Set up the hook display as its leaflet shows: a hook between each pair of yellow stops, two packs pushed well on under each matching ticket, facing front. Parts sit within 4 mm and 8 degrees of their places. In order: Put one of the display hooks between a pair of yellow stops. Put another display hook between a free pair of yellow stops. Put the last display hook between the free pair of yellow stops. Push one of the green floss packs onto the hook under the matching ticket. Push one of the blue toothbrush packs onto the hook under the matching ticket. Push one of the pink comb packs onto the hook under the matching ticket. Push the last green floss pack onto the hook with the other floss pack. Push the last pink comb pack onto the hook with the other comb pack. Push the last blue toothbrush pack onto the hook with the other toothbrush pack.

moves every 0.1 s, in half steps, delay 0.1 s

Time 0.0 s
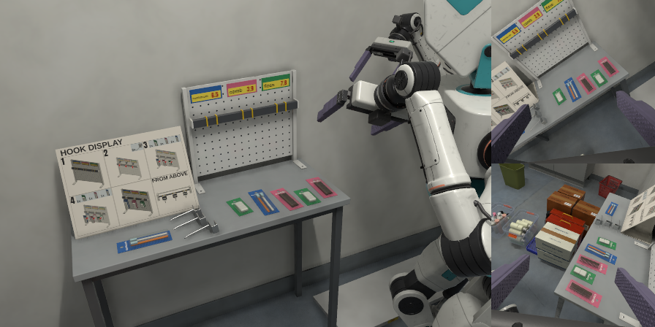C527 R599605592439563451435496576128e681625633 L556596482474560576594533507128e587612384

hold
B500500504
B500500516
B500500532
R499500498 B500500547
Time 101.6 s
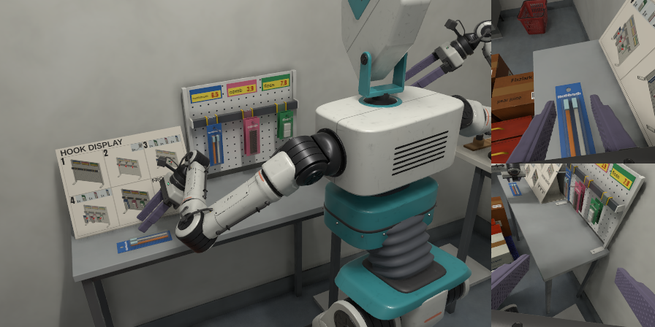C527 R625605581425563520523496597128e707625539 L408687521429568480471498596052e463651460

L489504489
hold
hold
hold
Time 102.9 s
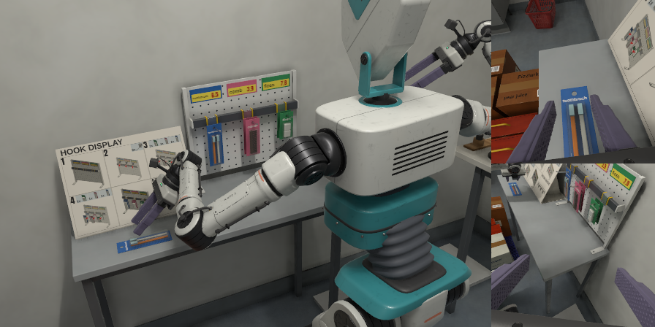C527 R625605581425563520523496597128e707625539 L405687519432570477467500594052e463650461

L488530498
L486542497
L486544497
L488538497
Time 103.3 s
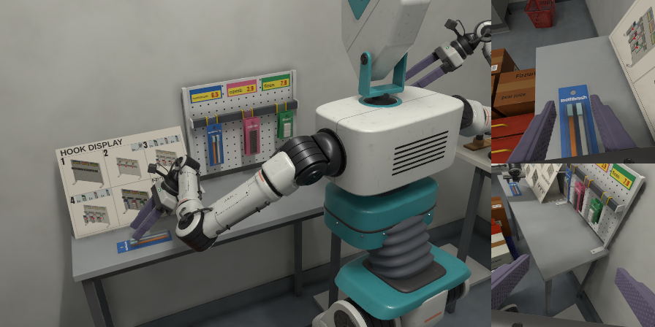C527 R625605581425563520523496597128e707625539 L403693518432570476467500594052e463651461

L490528498
L495514498
hold
hold
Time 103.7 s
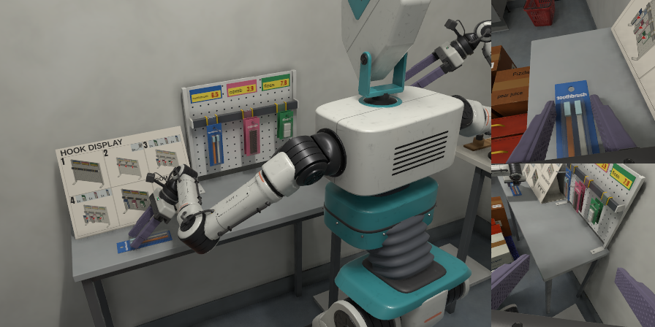C527 R625605581425563520523496597128e707625539 L401699518432570476467500594052e464653461

hold
L500500500500500500476
hold
hold
hold
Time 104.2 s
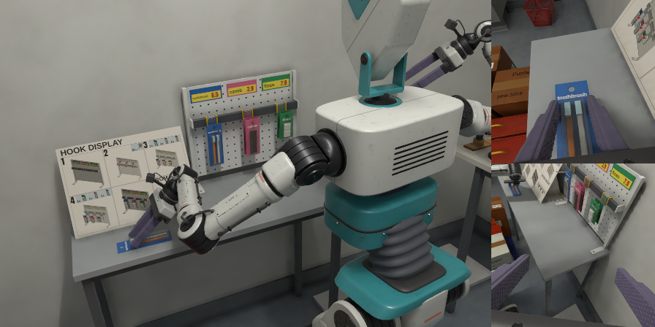C527 R625605581425563520523496597128e707625539 L401699518432570477467500594036e464653460

hold
hold
L501496502500502500500
L499476503502506504500
L500454504504510509500
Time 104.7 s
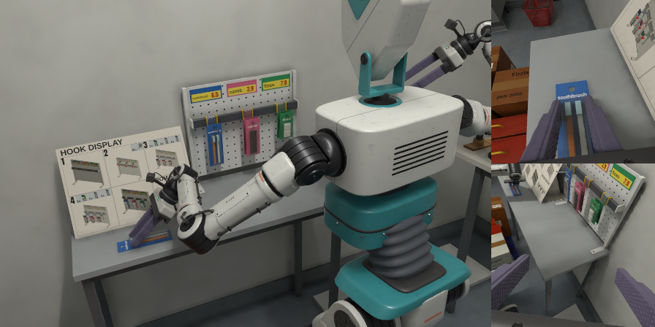C527 R625605581425563520523497597128e707625539 L401698518432569478468499595034e464652460

L510438513507518517500
L523434523509524520500
L540448533509526522500
L550464541510526524500
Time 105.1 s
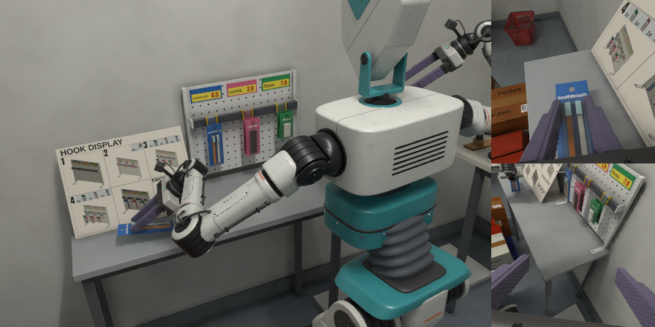C527 R625605581425563520523497597128e707625539 L404685522421561493483490598034e462649453

L556472545512526523500
L561474546511528521500
L562474548510528524500
L562472548510528524500
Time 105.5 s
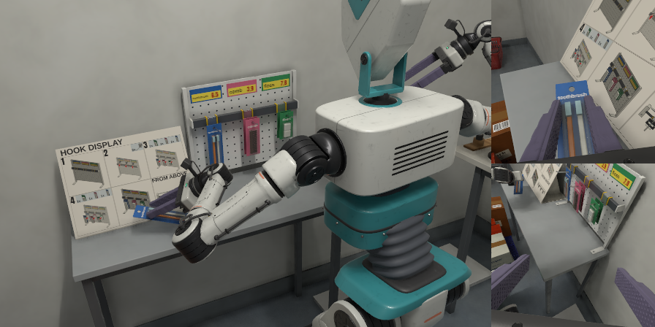C527 R625605581425563520523497597128e707625539 L417679532412546515507481598034e463649448

L564474547510528524500
L564474547512528523500
L564472547512528523500
L563472545510528524500
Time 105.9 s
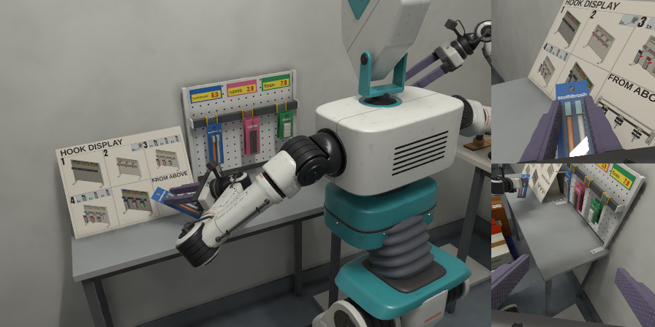C527 R625605581425563520523497597128e707625539 L431673542411527537531477592034e465651447

L565472544510528524500
L567472545512528523500
L567472545512528523500
L567472545510528524500
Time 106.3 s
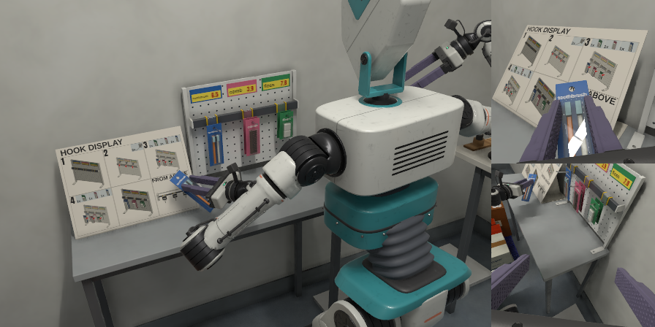C527 R625605581425563520523496597128e707625539 L446666552418508556553477581034e467654447

L569472544510528524500
L569472544512528523500
L568474543512530523500
L568474543510530524500
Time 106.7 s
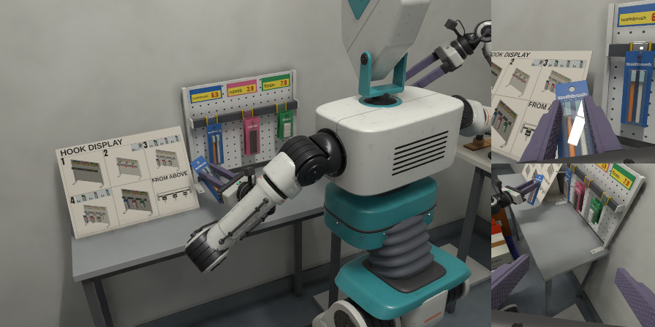C527 R625605581425563520523496597128e707625539 L461660562431489572573482566034e469657449

L566472541510528524500
L559472540511528521500
L540472537509526522500
L523472534509524520500
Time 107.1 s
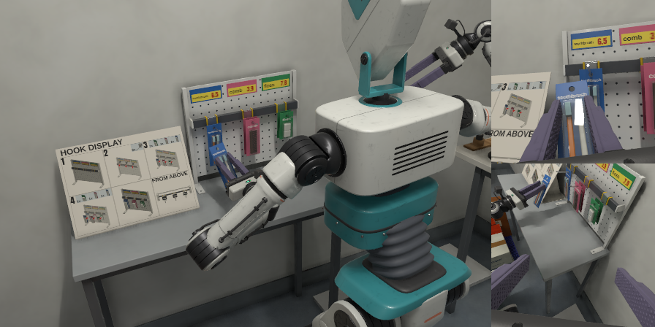C527 R625605581425563520523496597128e707625539 L475654571451472583587491548034e470658451

L509478527507520517500
L501484517505514511500
L498492510502506506500
hold
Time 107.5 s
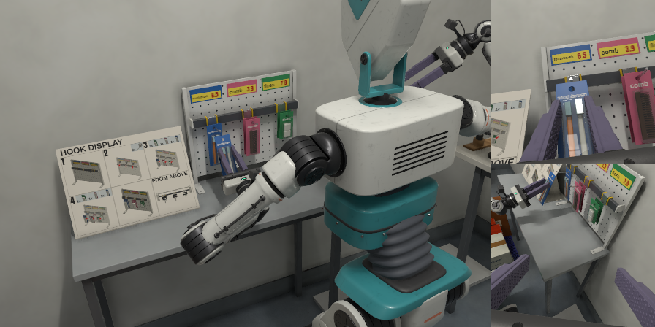C527 R625605581425563520523496597128e707625539 L476650576466463587593499536034e466655453

L500500500500500500500
hold
L500498500
L498486505
L494474511
L493474514
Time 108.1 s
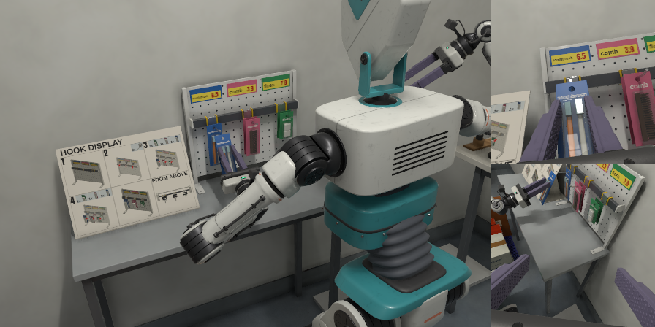C527 R625605581425563520523496597128e707625539 L476648577466463587593500536034e466654454

L494480516e492490512
L494492516
L494502516
L494508518
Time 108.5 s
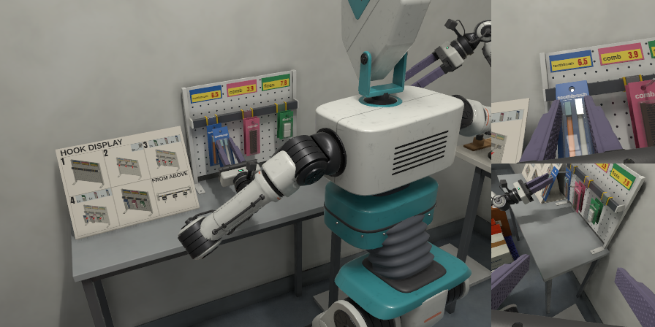C527 R625605581425563520523496597128e707625539 L475644580466463587593500536034e465653456

L493508518
L492506521505500502500
L492506521508500503500
L492506521511500504500
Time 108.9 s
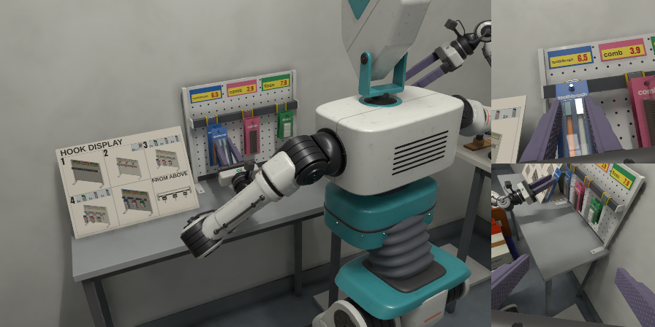C527 R625605581425563520523496597128e707625539 L473646584466462586593500536034e466655459

L493504518511500504500
L493504518511500504500
L493504518511500504500
L493504518508500503500
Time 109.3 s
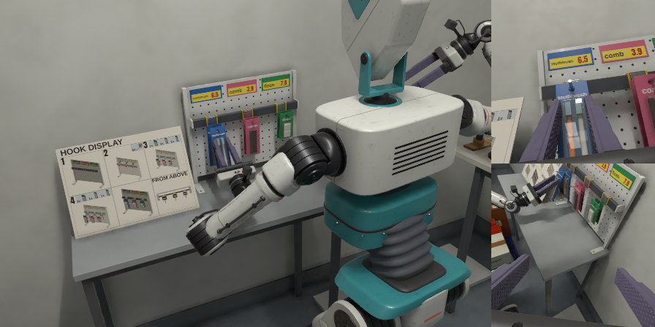C527 R625605581425563520523496597128e707625539 L471647588468454583593500536034e469658465

L494504518505500502500
L498504510
L499502503
hold
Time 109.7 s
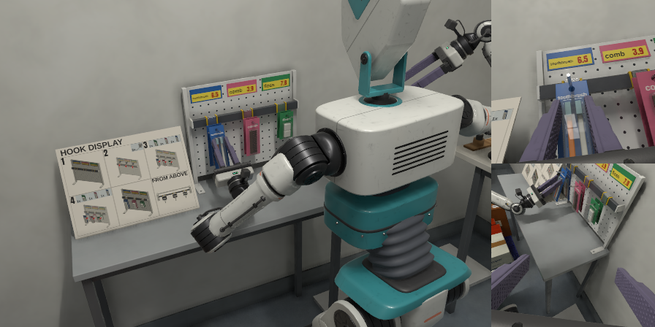C527 R625605581425563520523496597128e707625539 L470648592469449580593500536034e470659469

hold
L500502500500500500528
hold
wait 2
L500500500
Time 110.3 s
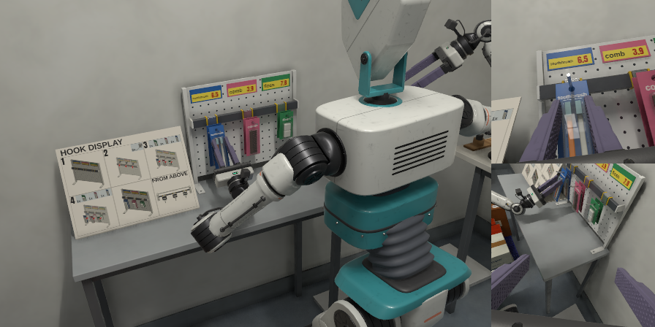C527 R625605581425563520523496597128e707625539 L470648592469449580593500536043e470659469

hold
L503500492497500499500
L508502479492500497500
L513506464484500494500
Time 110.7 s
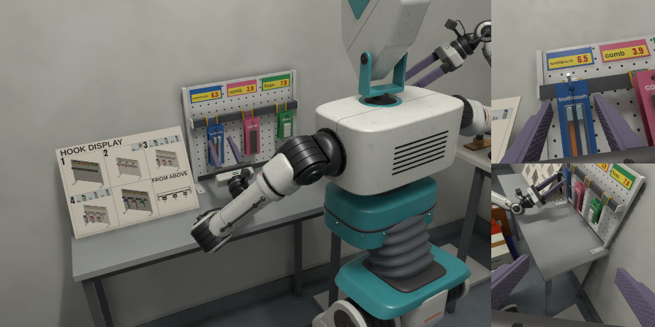C527 R625605581425563520523497597128e707625539 L471648591469450581593500536062e470659468

L520510456476500491500
L525516457471500488500
L527520462469500489500
L528524468469500489500
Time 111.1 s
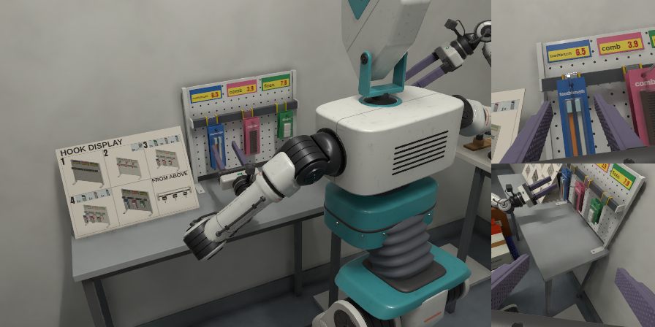C527 R625605581425563520523497597128e707625539 L475650582466467588593500536062e467656457

L529526472471500488500
L525522478475500491500
L519516483482500493500
L511510491489500496500
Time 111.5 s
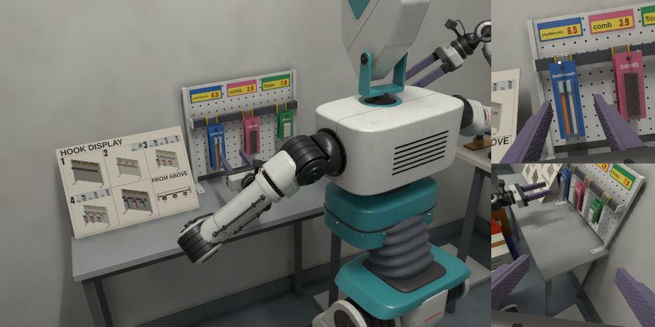C527 R625605581425563520523497597128e707625539 L481656576464491593593500536062e465652451

L505504496495500498500
L500500500
hold
hold
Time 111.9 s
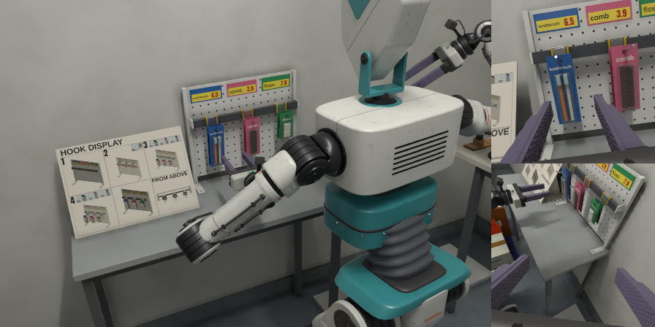C527 R625605581425563520523497597128e707625539 L482657575464495593593500536062e464651450

hold
hold
hold
hold
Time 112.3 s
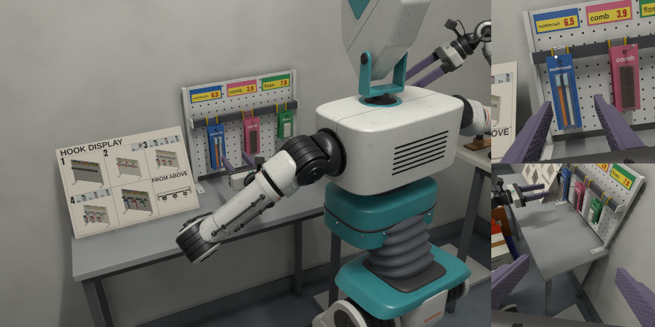C527 R625605581425563520523496597128e707625539 L482657575464495593593500536062e464651450

hold
hold
hold
hold
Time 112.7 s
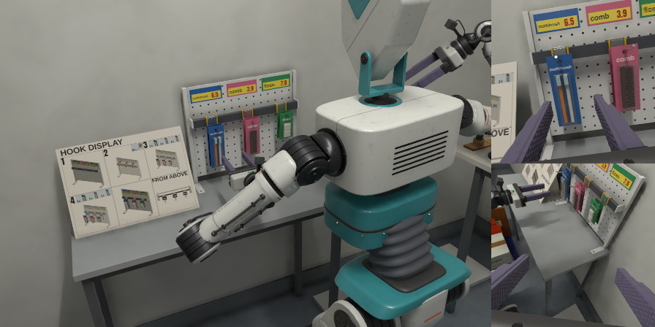C527 R625605581425563520523496597128e707625539 L482657575464495593593500536062e465651450

hold
hold
hold
hold
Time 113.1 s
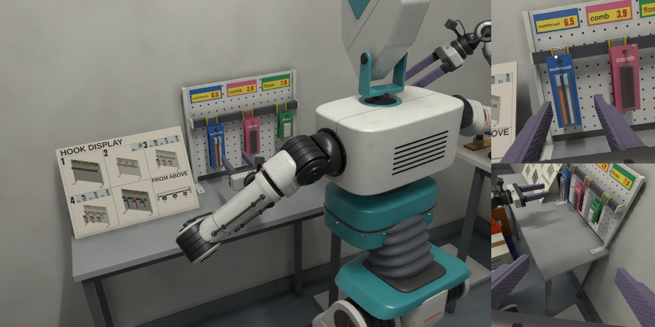C527 R625605581425563520523496597128e707625539 L482657575464495593593500536062e465651450

hold
hold
hold
hold
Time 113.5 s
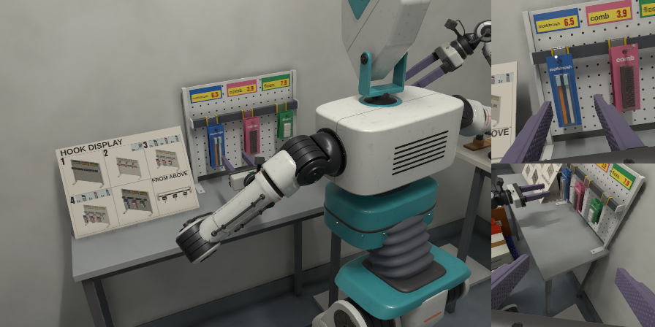C527 R625605581425563520523496597128e707625539 L482657575464495593593500536062e465651450

hold
hold
hold
hold
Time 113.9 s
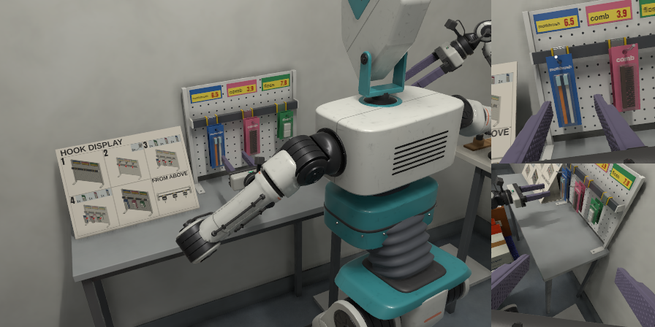C527 R625605581425563520523496597128e707625539 L482657575464495593593500536062e465651450

done
